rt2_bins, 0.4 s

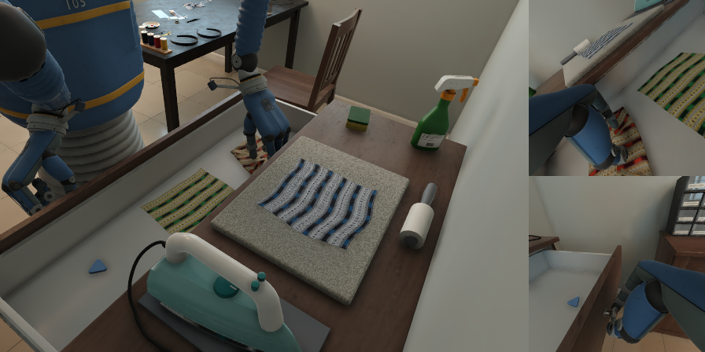R 348 -310 47, 53 -3 -85, -5 -100 1, 14, tips 24 40 199, 30 87 200, 11 73 101, -19 69 90. L 604 218 32, -1 0 -100, -96 29 1, 29, tips 26 -36 198, 27 -114 200, 11 -70 120, -18 -65 106. Camera 1048 -559 730, -36 66 -65, 84 54 8

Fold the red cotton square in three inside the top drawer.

0 128 128 128 128 128 128 255 128 128 128 128 128 128 128 128 128 128 128 128 125 130 127 128 129 121 192 128 132 128 128 124 128 128 128 128 128 128 128
